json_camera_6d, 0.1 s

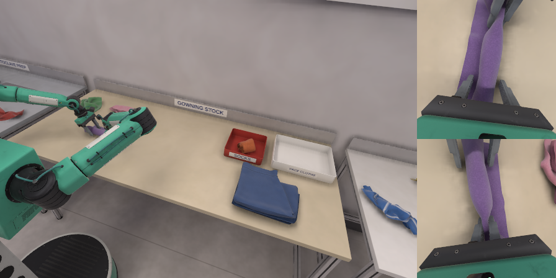R -591 -17 1376, -30 40 87, 32 -81 49, 12. L -724 -53 1400, 30 76 58, -32 65 -69, 60. Base. Camera 901, 7 -78 -62
{"right": {"position": [-0.591, -0.017, 1.376], "rotation": [-0.899, -0.422, -0.113, 0.321, -0.813, 0.486], "gripper": 0.012}, "left": {"position": [-0.724, -0.053, 1.400], "rotation": [0.897, -0.025, -0.442, -0.321, 0.651, -0.688], "gripper": 0.060}, "base": [0.000, 0.000, 0.000]}

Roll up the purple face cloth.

{"right": {"position": [-0.592, -0.017, 1.377], "rotation": [-0.899, -0.422, -0.113, 0.321, -0.813, 0.486], "gripper": 0.008}, "left": {"position": [-0.724, -0.051, 1.402], "rotation": [0.896, -0.021, -0.443, -0.322, 0.657, -0.682], "gripper": 0.050}, "base": [0.000, 0.000, 0.000]}
